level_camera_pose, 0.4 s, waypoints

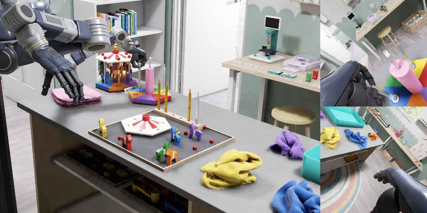R -264 431 1227, 1 100 0, 93 -1 -37, 96, tips 15 -12 123, 21 106 124, 4 106 125, -13 107 122, -28 104 102. L -94 668 2338, 5 100 8, -70 9 -71, 0, tips 18 -35 106, 19 -54 108, 7 -45 64, -10 -42 57, -22 -41 52. Base. Camera 816, 1 35 94, 100 -2 0
R434608557501600500593499463096t500500500i500500500m500500500r500500500l500500500 L477667835505600508430509429000t500500500i500500500m500500500r500500500l500500500 B500500500

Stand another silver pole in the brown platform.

R434608557500600500593500464096 L477667834505600508430509429003t500503500i500497500r501501500
